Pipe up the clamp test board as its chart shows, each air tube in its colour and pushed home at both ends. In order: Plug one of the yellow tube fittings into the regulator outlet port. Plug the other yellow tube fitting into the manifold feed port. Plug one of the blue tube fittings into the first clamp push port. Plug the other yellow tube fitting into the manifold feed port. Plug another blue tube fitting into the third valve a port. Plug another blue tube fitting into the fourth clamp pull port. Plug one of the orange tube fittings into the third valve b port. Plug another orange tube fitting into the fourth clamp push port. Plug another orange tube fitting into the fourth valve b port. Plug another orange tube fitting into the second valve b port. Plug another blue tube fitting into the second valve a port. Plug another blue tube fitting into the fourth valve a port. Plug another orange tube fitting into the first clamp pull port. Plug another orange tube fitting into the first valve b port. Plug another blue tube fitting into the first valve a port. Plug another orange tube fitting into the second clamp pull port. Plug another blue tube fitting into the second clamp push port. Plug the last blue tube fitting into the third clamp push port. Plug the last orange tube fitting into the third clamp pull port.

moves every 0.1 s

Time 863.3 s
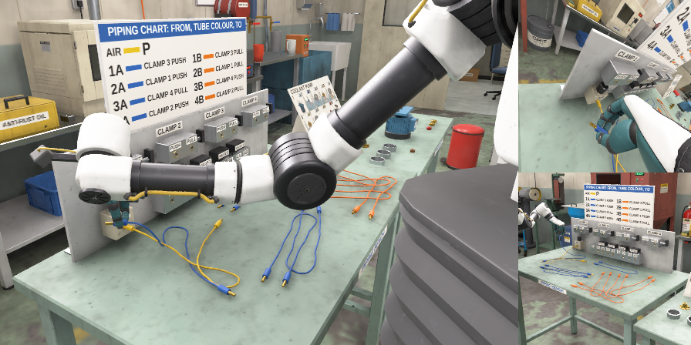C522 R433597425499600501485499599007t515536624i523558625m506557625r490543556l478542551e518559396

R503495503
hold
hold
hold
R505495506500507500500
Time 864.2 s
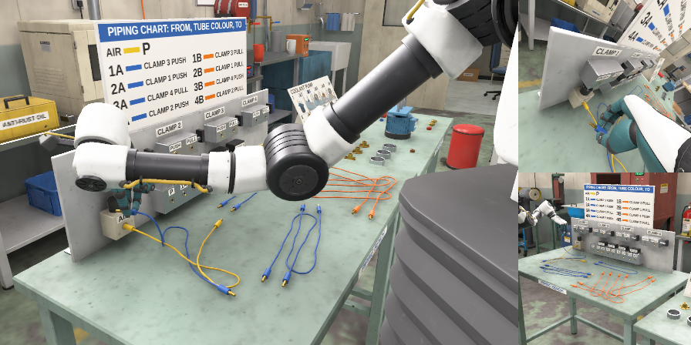C522 R437594432498600501508499600007t515536624i523558625m506557625r490543556l478542551e516556399

R509490516501518504500
R508490514501517505500
R508489512502516506500
R507488509503513507500
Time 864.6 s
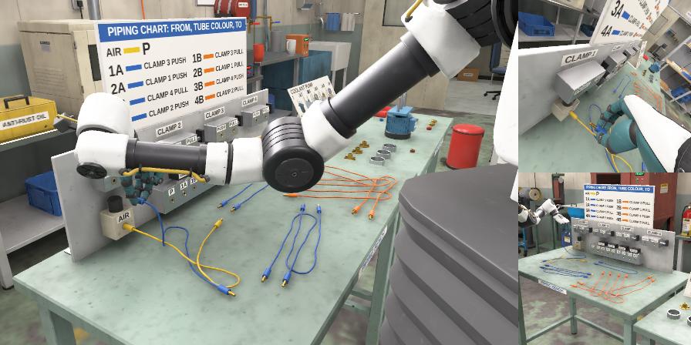C522 R439591438492600504532499595007t515536624i523558625m506557625r490543556l478542551e515555402

R507489507503511507500
R506491505502509505500
R505493503502506504500
R503495501501503503500
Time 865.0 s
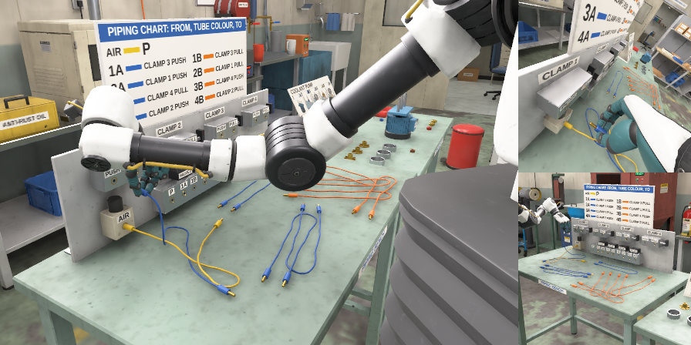C522 R441588441484598509544499590007t515536624i523558625m506557625r490543556l478542551e516555404

hold
hold
hold
R496498503
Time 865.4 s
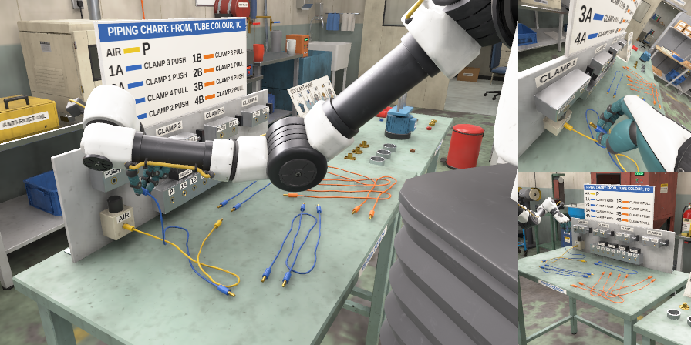C522 R441587441483598509545499589007t515536624i523558625m506557625r490543556l478542551e517555404

R490498507
R485497509
R484497509
R485497509
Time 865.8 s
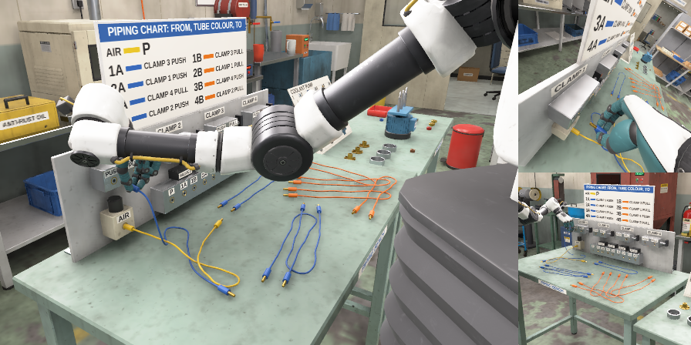C522 R434587445483598509545499589007t515536624i523558625m506557624r490543556l478542551e511550403

R487497508
R491497505
R495498503
R499498501
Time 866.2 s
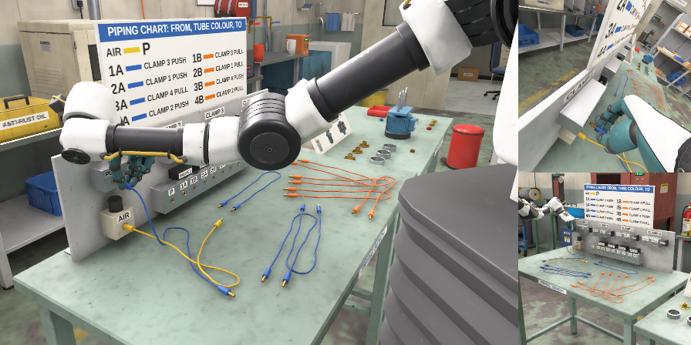C522 R430587447483598509545499589007t515536624i523558625m506557624r490543556l478542551e506545402

hold
hold
Rm500496499
hold
hold
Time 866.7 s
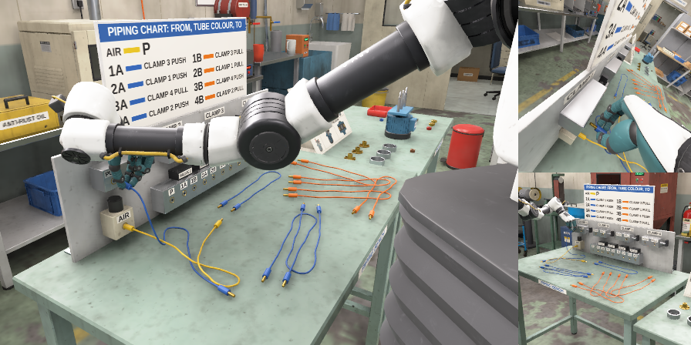C522 R430587447483598509545499589007t514536624i523558625m506558625r490543556l478542551e506545402

hold
Ri499494498m500494498
R502497499
hold
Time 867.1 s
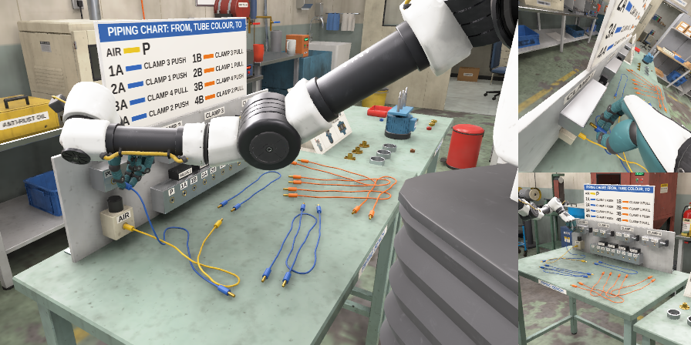C522 R430587447483598509545499589007t514536624i523558625m507557625r490543556l478542551e506545402

hold
R502499500
R501500501
R500500501
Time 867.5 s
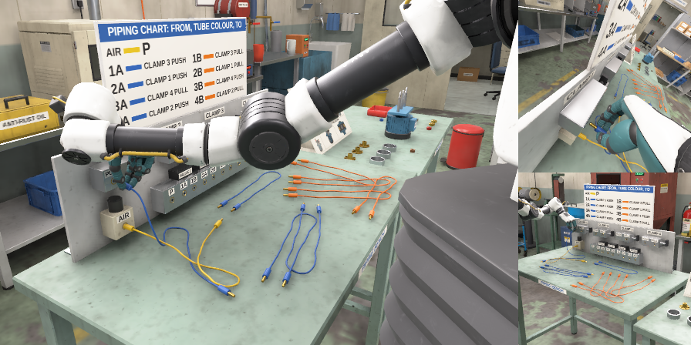C522 R430588448483598509545499589006t514536624i523557625m507557625r490543556l478542551e506545402

R499498501
R499498501
R499498501
R499498501
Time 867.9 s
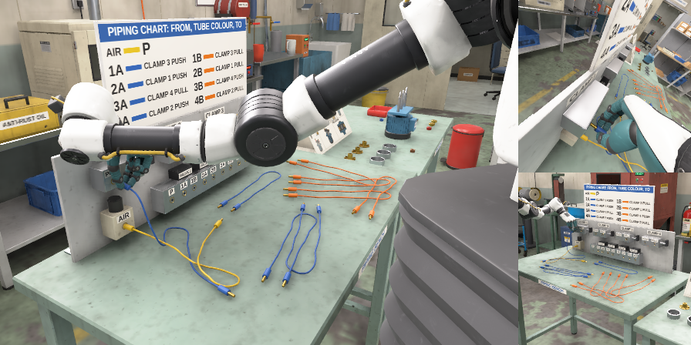C522 R429588448483598509545499589006t514536624i523557625m507557625r490543556l478542551e505543401

R499498501
hold
hold
Rt502511497i500496499m499495497
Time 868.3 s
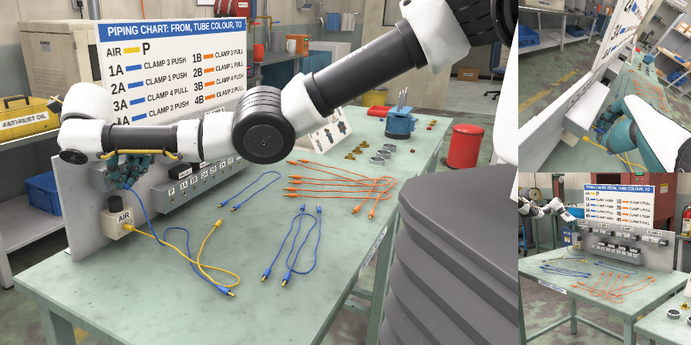C522 R429588449483598509545499589006t514536624i523557625m507557625r490543556l478542551e504542401

hold
hold
R501498499
R500498499
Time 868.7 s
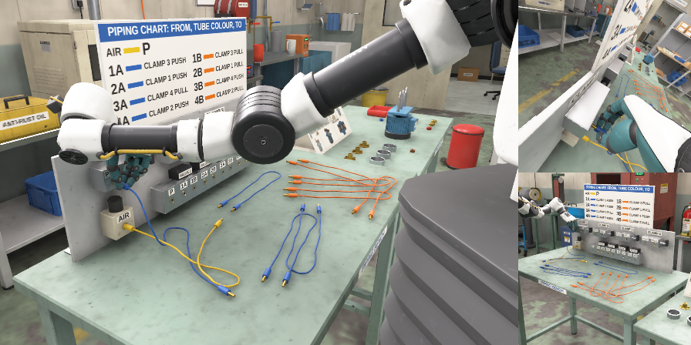C522 R428588449483598509545499589004t515538624i524557625m506556624r490543556l478542551e504542401

hold
R499498499t500506498i499497499
hold
R500498500t499498502i501498501m500499502r500497510l501497509
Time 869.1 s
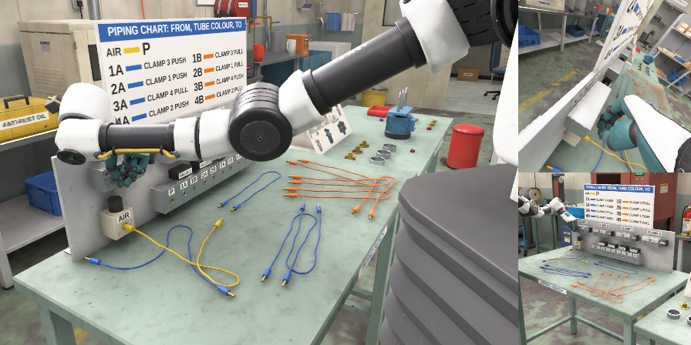C522 R428588449483598509545499589000t515544622i523554624m506553623r490543556l478541551e503541401

hold
Rt500499502i501497501m500498502
Rt500501500i500499500m501500500
Rt500506498i499496499m500497499r500500499l500501499
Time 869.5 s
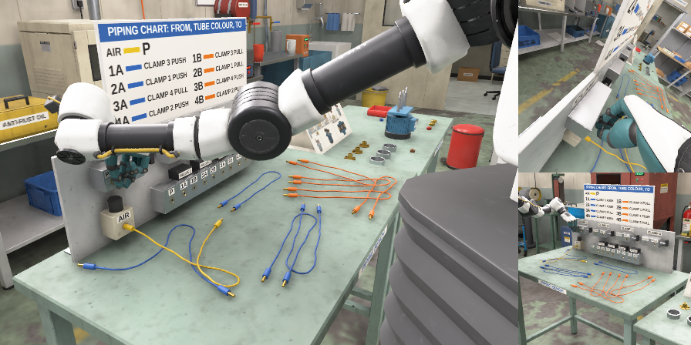C522 R427588449483598509545499589000t515542624i524552626m506552625r490540566l479539560e503540400

Rt501511496i498494498m500495498r500500497l501500497
Rt501511496i498494498m499494498l501500497
Rr500500497l501500497
Rr500500497l501500497
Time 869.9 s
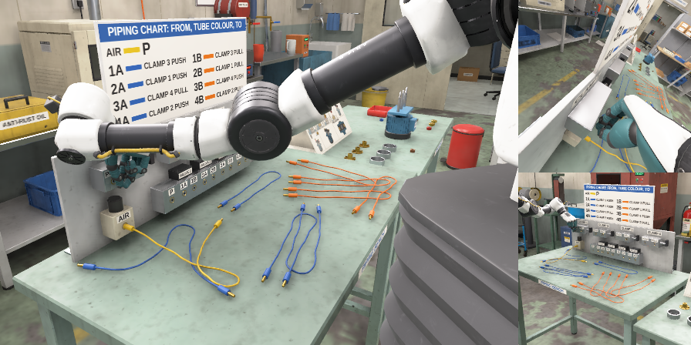C522 R427588449483598509545499589000t515544624i523551625m506550625r490540562l479539556e503540400

hold
Rr500500497l500500498
Rr500501497l500500498
Rl500501498
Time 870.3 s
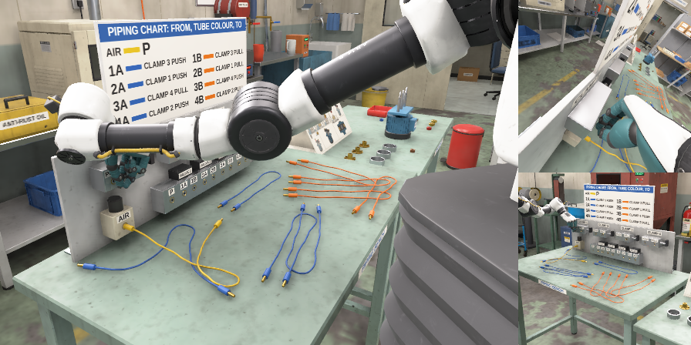C522 R427588449483598509545499589000t515544624i523551625m506550625r490540559l479539554e503540400

Rr500501498
Rr499501498l500501499
Rl500501499
Rr499501499
R503497498r500502499l500501499
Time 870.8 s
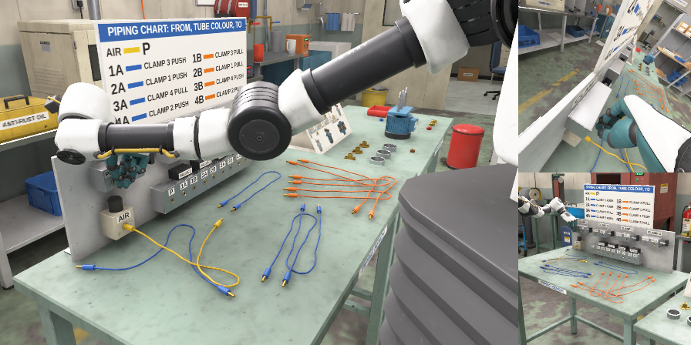C522 R427588449483598509545499589000t515544624i523551625m506550625r490541557l479541552e503540400

R509497494501500503500
R515498489503499505500
R520498484504497508500l500501500
R520497481504496510500
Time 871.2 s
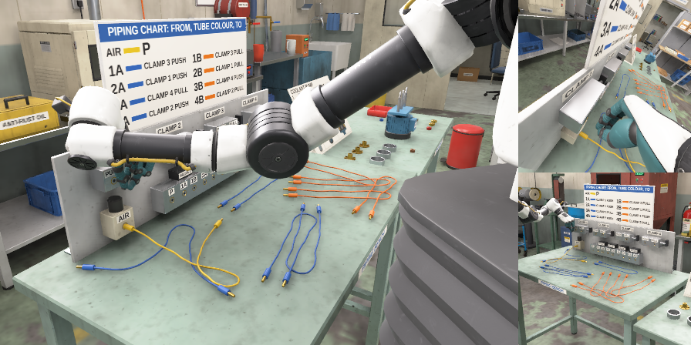C522 R431588446479597512544499590000t515544624i523551625m506550625r490543556l478541551e511551403

R518497480504495510500
R514497481503494510500
R510497482503494510500
R508498483503494510500
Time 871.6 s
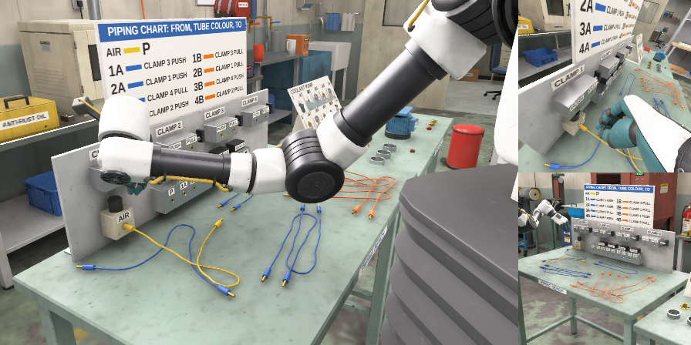C522 R437587438462591514536500593000t515544624i523551625m506550625r490543556l478542551e525562404

R507498484503494510500
R506497485503493509500
R505497486503493508500
R503497488502494508500
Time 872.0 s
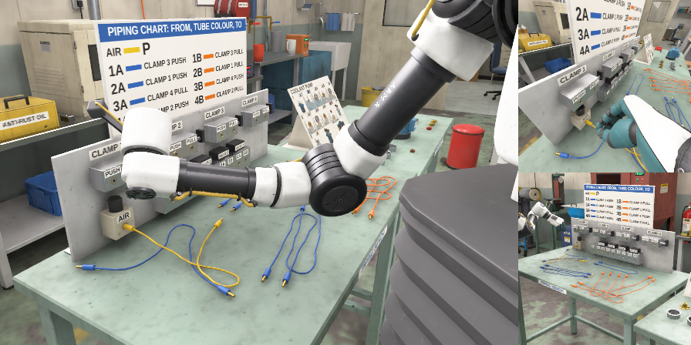C522 R439586432449585514527500596000t515544624i523551625m506550625r490543556l478542551e533567404

R502498490501496506500
R502498493501497504500
hold
R501498498
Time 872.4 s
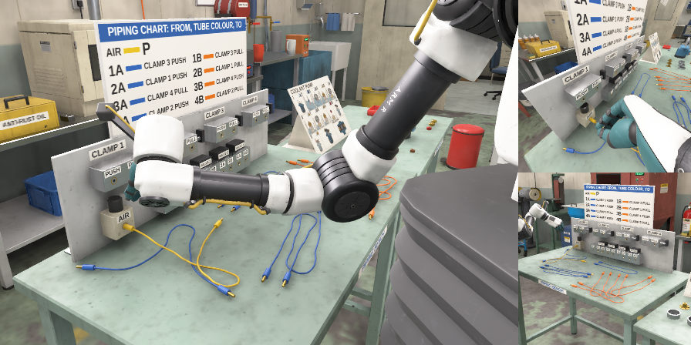C522 R439586429443581513523500597000t515544624i523551625m506550625r490543556l478542551e537569404

R501498499500500501500
hold
Rm500496498
Rt501508497i500499499m500496497
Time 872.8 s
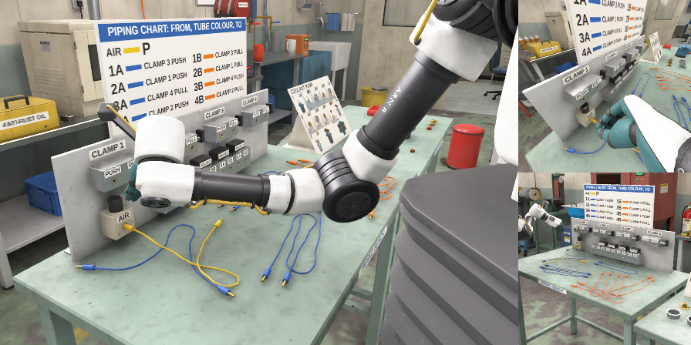C522 R439586429443581513523501597000t515544624i523551625m506550625r490543556l478542551e538569404

Rt500493502i501513503m499490489r500500501
Rt499469504i499533504m499486472r500498502l500499501
Rt498458502i493546499m499490459r500498506l500500503
Rt499455497i492539496m501501462r500497506l501497505
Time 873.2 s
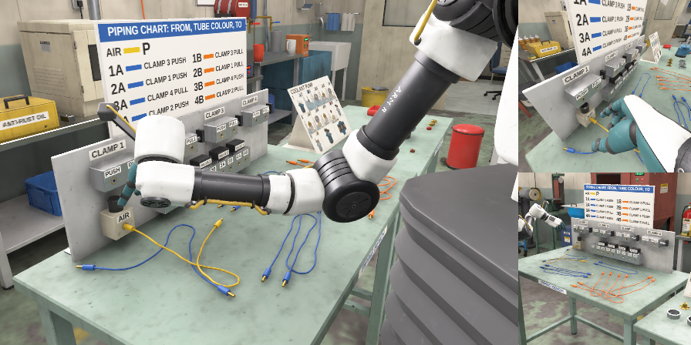C522 R439586429443581513523501597025t515519628i523582629m504537597r490541558l478541552e538569404

Rt501470496i494524495r500499507l500498504
Rt501483496i497510497l500499503
Ri498503499m500502497l500500502
Rr500500502
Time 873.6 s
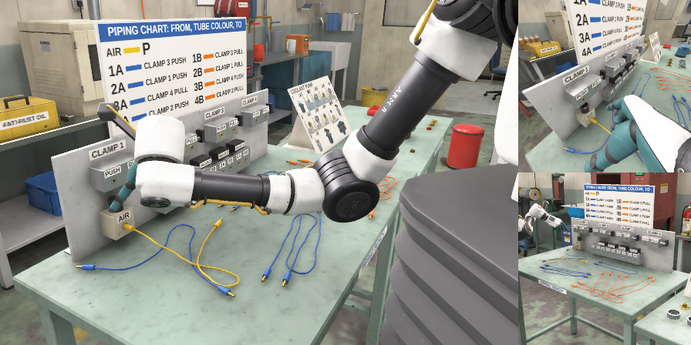C522 R439586429443581513523501597070t515489623i516605624m506543575r490540565l478540557e538569404

R500501499r500500501l501500502
R500507499e499508500
R501516499e499517501
R502525499l500500501e500525501
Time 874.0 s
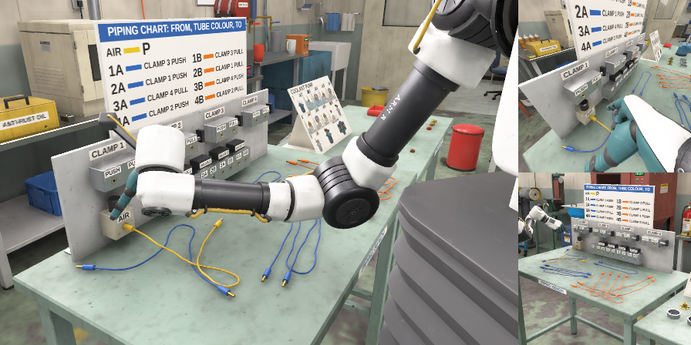C522 R439589429443581513523501597071t515488623i515606624m506544574r490540566l479540559e538572403

R501527499l500499501e500526501
R500523499e499524501
R500519499e499522502
R501511499e497521503
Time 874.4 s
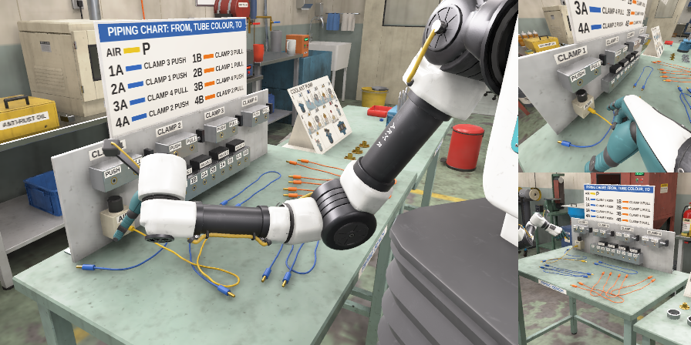C522 R439602429443581513523501597071t515488623i515606624m506544574r490540566l479539560e538583403

Re497512503
hold
hold
hold
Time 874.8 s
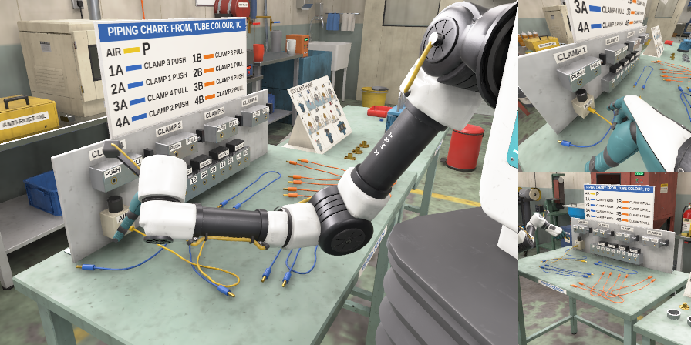C522 R439601429443581513523501597071t515488623i515606624m506544574r490540566l479539560e537586404

hold
hold
hold
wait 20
B501502498
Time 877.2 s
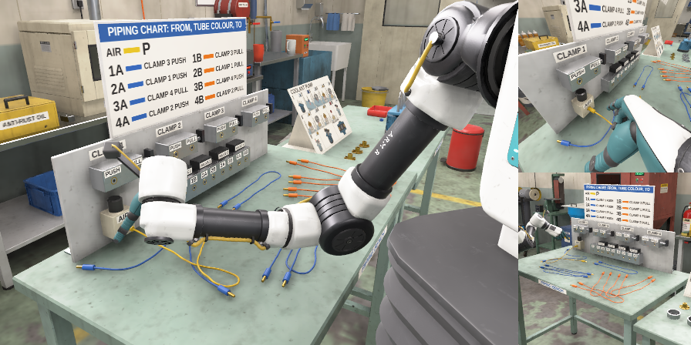C522 R439602429443581513523501597071t515488623i515606624m506544574r490540566l479539560e537586404

B503504495
B504505493
B505506492
R500499499 B506507492
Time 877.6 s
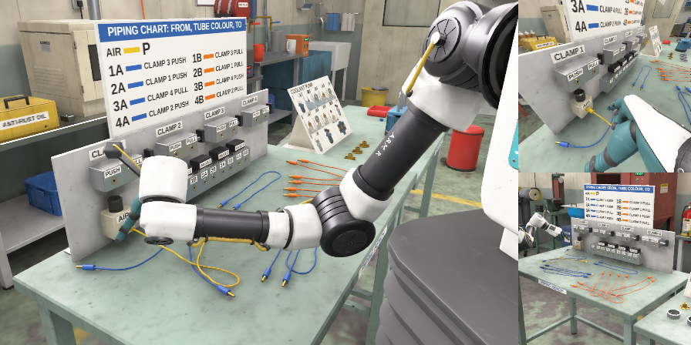C522 R440602429443581514525501597071t515488623i515606624m506544574r490540566l479539560e538586402

B507507491
B506507491
B505506491
B505505492
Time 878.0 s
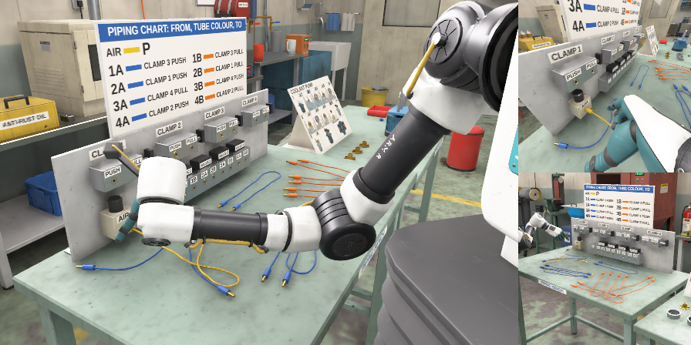C522 R440602429443581515527501596071t515488623i515606624m506544574r490540566l479539560e537586400

B504504494
B502503496
hold
B501501500
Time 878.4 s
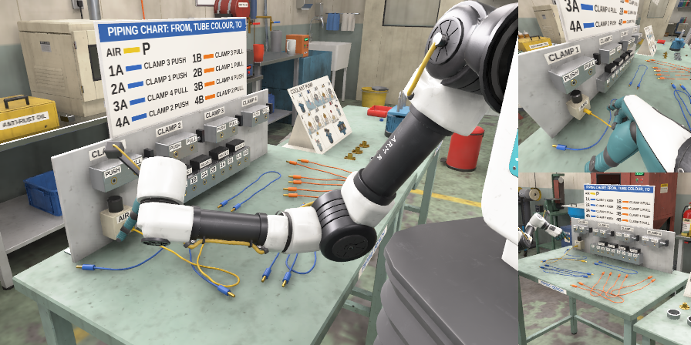C522 R441602430444581516528501596071t515488623i515606624m506544574r490540566l479539560e538586399

hold
B500501499
hold
B501501498
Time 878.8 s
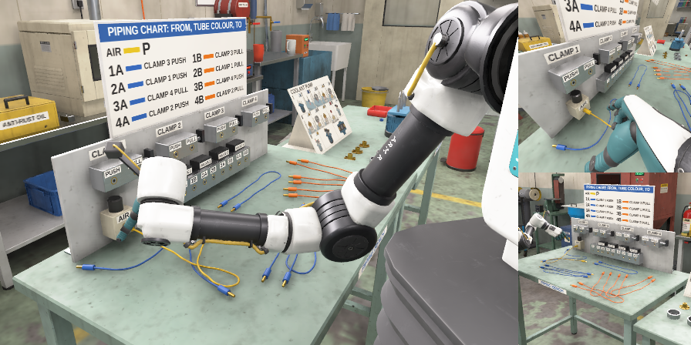C522 R441602430444581516529501596071t515488623i515606624m506544574r490540566l479539560e538586399

B502501498
B502502497
B502502497
B502502497
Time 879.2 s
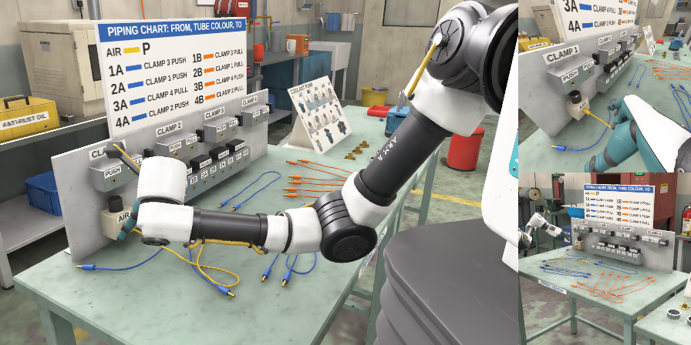C522 R441602430444581517529501596071t515488623i515606624m506544574r490540566l479539560e537586398

B502503497
B502503496
B503503496
B503503496
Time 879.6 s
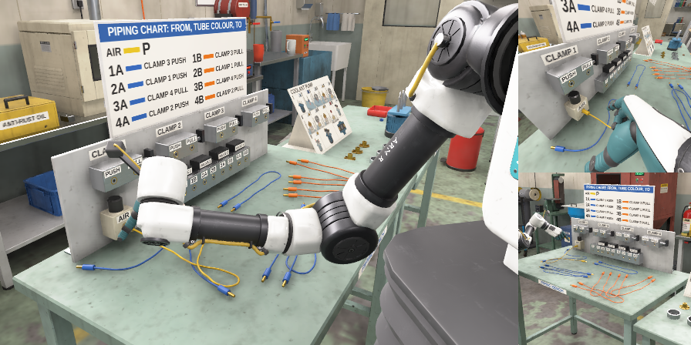C522 R441602430444581517530501595071t515488623i515606624m506544574r490540566l479539560e537586397

B503504496
B503504495
B503504495
B503503495
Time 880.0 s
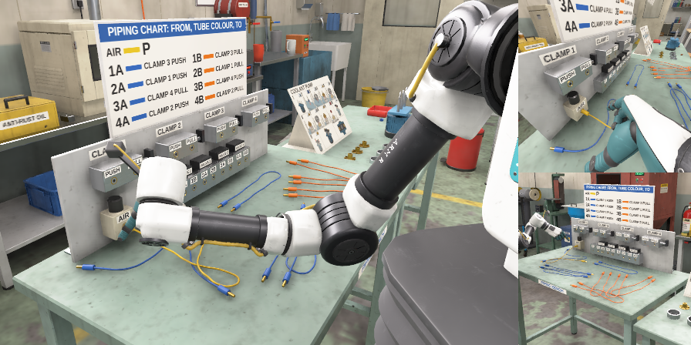C522 R442602430444581518532501595071t515488623i515606624m506544574r490540566l479539560e537586396

B503504495
B503504495
B500499501
hold
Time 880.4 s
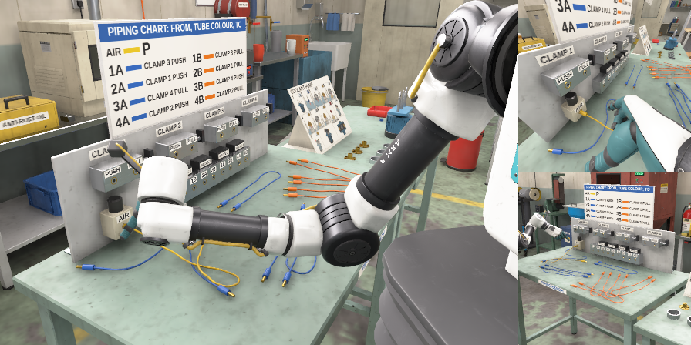C522 R442602430444581519533501595071t515488623i515606624m506544574r490540566l479539560e538586396

hold
hold
hold
hold
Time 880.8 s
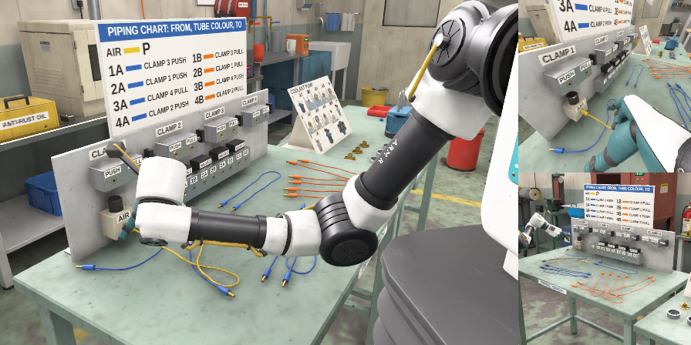C522 R442602430444581518532501595071t515488623i515606624m506544574r490540566l479539560e537586396

hold
hold
hold
hold
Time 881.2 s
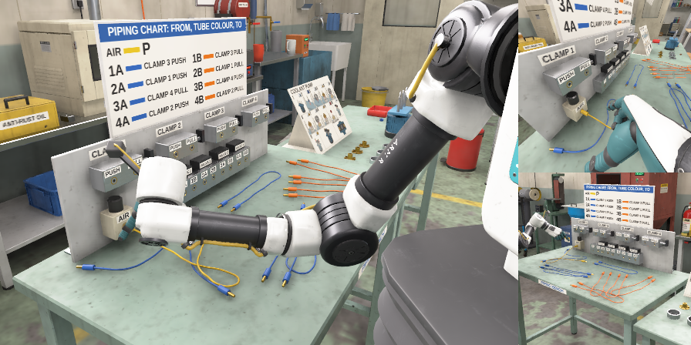C522 R442602430444581518532501595071t515488623i515606624m506544574r490540566l479539560e537586396

hold
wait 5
B499499502
B497497505
B496496505
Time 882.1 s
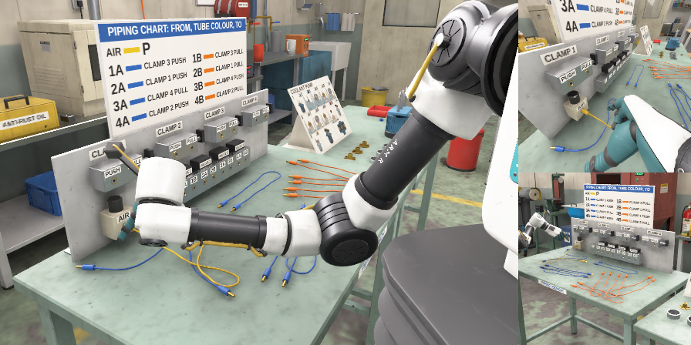C522 R441602430444581518531501595071t515488623i515606624m506544574r490540566l479539560e537586396

B497496504
B501501499
hold
R497499495t500513502i500494502
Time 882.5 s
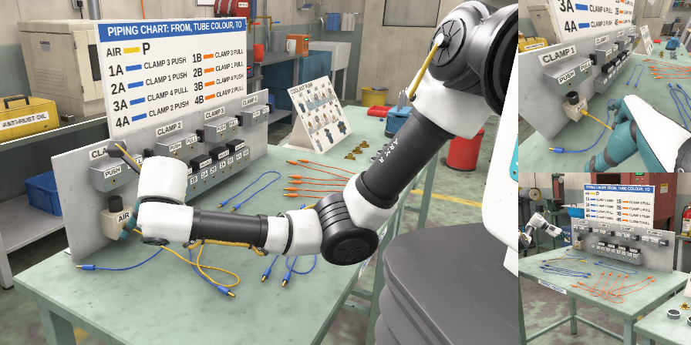C522 R442602430444581518531501595071t515488623i515605624m506544574r490540566l479539560e538586396

R490504497500499501500t500518502i500489502
R482510500501498502500i500489501
R472516499501496503500t500511500i500489500
R464521497501495504500t500511500i500490500
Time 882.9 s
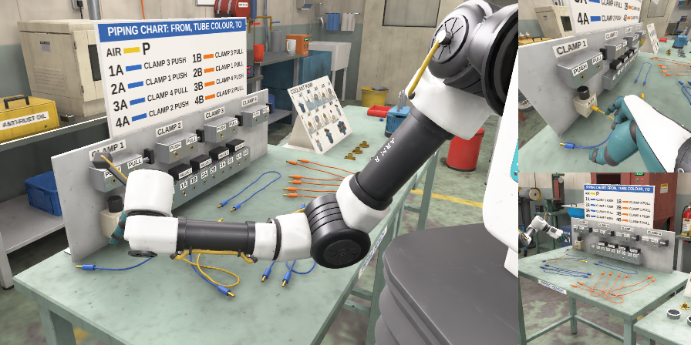C522 R432607430441579516528501596045t515507625i515591626m506544574r490540566l479539560e533585393

R461523497501495503500t500513500i500489500
R462525498501496503500t500512500i500489500
R468524500501496503500t500509500i500490500
R476523501500496502500t500509500i500488500
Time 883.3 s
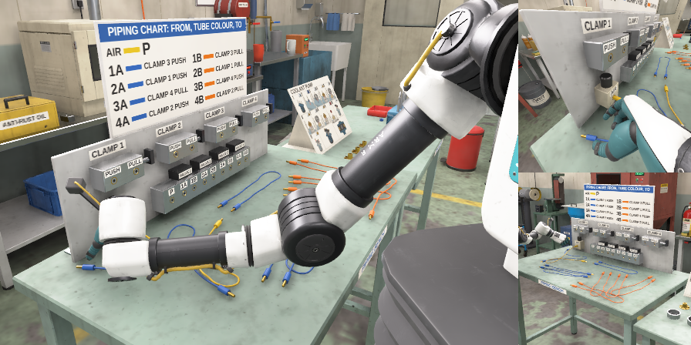C522 R418617429438577514523500597026t515520625i515579626m506544574r490540566l479539560e522580388

R483519502500497501500t500500499i500494500
R488514502500498501500t500504499i500494499m500500499r500500499l500500499
R494506501t500503500i500495500m500500501r499500500l500501500
Rt500504499i500495499m501500500r500500499
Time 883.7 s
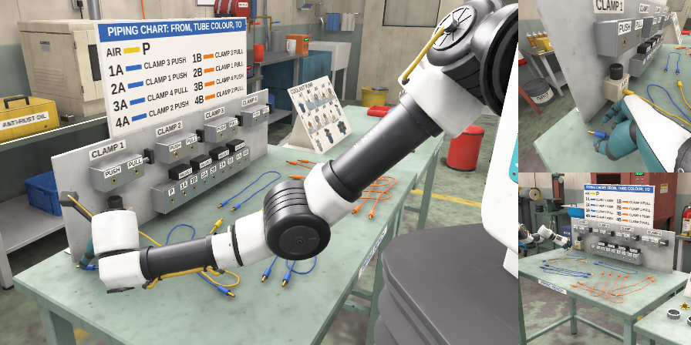C522 R413624430437577512520501598016t515525624i515570625m506543574r490540566l479539559e516576386

Rt500507499i500492499m500500498r500501498l500501498
Rt500501500i500498500m500501500r501500500l501500500
Rt500498501i500501501m500500501r500500501
R499501500500498500500t500500501i500499500l500499501
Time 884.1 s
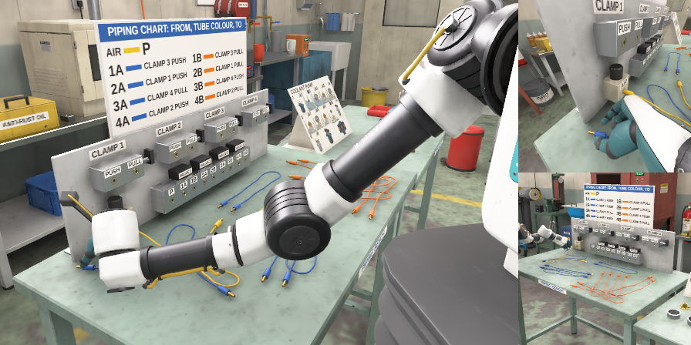C522 R413624430437577512519501598013t515527624i516567626m506544574r490540566l479539559e516576386

R496505501500494500500t500499500i500501500
R496507502500494500500
R498507501
R500505499
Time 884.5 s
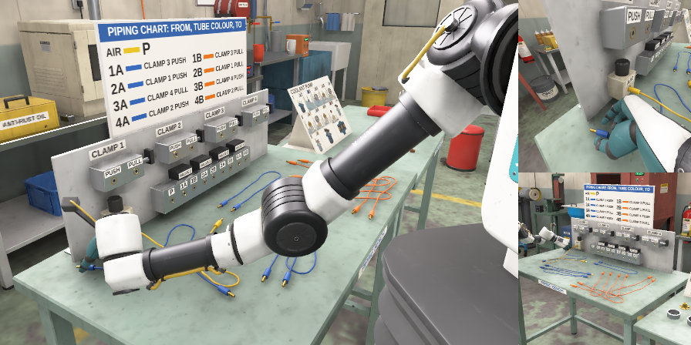C522 R411627431436577508514501599013t515527624i516567625m506544574r490540566l478539559e515575387

R501504499
R501503499i499500500
R502502500
hold
hold
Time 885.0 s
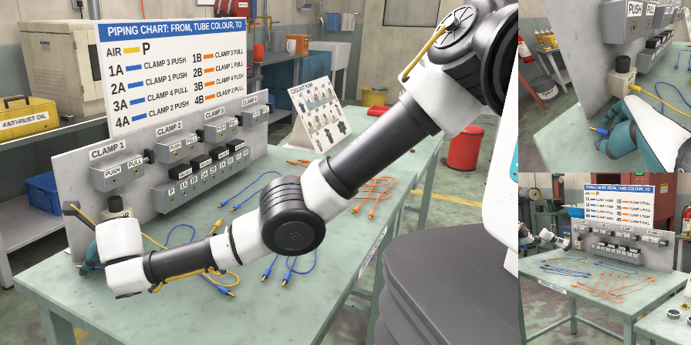C522 R411629431436576508514501599013t515527624i515567625m506544574r490540566l478539559e514574386

Ri500499500
Rt500504500i500495500
hold
R501500499i500495500
Rt499503500i500495500
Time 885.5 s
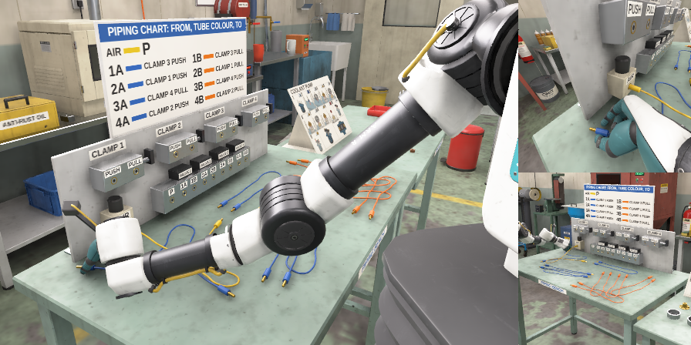C522 R411629431436576508514501599008t516530624i516563626m506544574r490540566l478539559e514574386

Rt499503500i500495500
Rt499503500i500494500
Rt500504500i501494500
Ri501494500
